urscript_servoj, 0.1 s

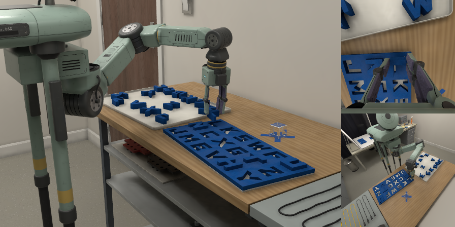R joints -37 114 81 107 67 97 -152, 654 -133 69, 1 12 -99, 99 -16 -1, 40. Torso joints 541. Base. Camera -225 -1324 517, 49 82 -30, 86 -52 -2
servoj([-0.6490, 1.9920, 1.4169, 1.8592, 1.1724, 1.6942, -2.6533])
rq_move(170)
set_torso([0.541])
set_base([0.000, 0.000, 0.0000])

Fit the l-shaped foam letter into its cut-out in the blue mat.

servoj([-0.6279, 1.9976, 1.4476, 1.8657, 1.1784, 1.6803, -2.7210])
rq_move(172)
set_base([0.000, 0.000, -0.0001])
